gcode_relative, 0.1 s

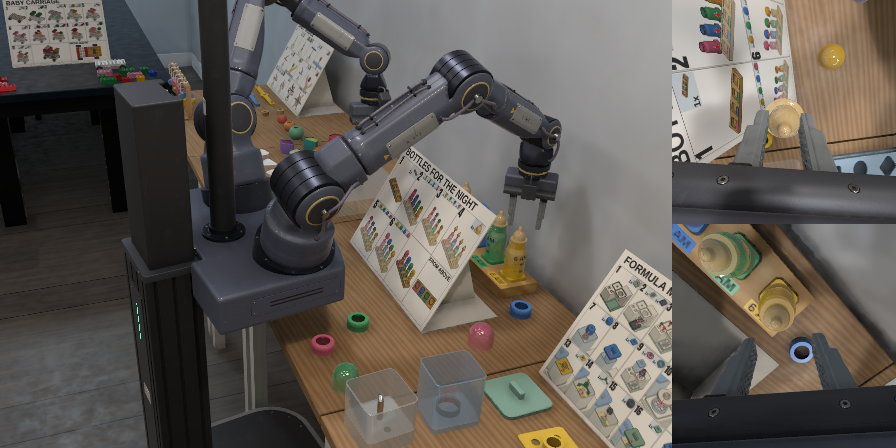R 622 -196 188, 3 3 -100, 68 -74 0, 50. L 407 123 275, -6 -14 -99, -93 37 0, 27. Base. Camera -490 -1265 954, 44 76 -47, 87 -49 3

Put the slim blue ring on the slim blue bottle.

T1 G91 G1 X-4.4 Y-11.3 Z-2.7 A1.7 B-1.0 C7.3 S60.0
T2 G91 G1 X21.2 Y-9.9 Z6.4 A-0.2 B-0.3 C2.8 S21.7
